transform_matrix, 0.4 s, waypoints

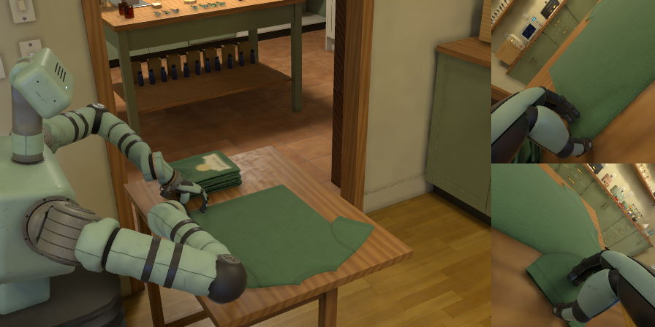R 421 -132 13, 2 -1 -100, 90 -43 2, 37, tips 13 14 104, 18 65 105, 3 64 105. L 493 158 15, 4 0 -100, -100 2 -4, 32, tips 13 -17 104, 18 -62 106, 4 -62 105. Base. Camera -23 -1206 903, 40 79 -45, 88 -47 -5
right matrix: 0.425 0.905 0.017 0.421 0.905 -0.425 -0.006 -0.132 0.002 0.018 -1.000 0.013; gripper: 0.037; thumb: 0.013 0.014 0.104; index: 0.018 0.065 0.105; middle: 0.003 0.064 0.105
left matrix: -0.021 -0.999 0.041 0.493 -1.000 0.022 0.002 0.158 -0.003 -0.041 -0.999 0.015; gripper: 0.032; thumb: 0.013 -0.017 0.104; index: 0.018 -0.062 0.106; middle: 0.004 -0.062 0.105
base: 0.000 0.000 0.000

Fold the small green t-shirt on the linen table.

right matrix: 0.425 0.905 0.015 0.421 0.905 -0.425 -0.006 -0.131 0.001 0.016 -1.000 0.011; gripper: 0.039; thumb: 0.013 0.014 0.105; middle: 0.003 0.065 0.106
left matrix: -0.022 -0.999 0.040 0.494 -1.000 0.022 0.002 0.157 -0.003 -0.040 -0.999 0.012; middle: 0.004 -0.061 0.105
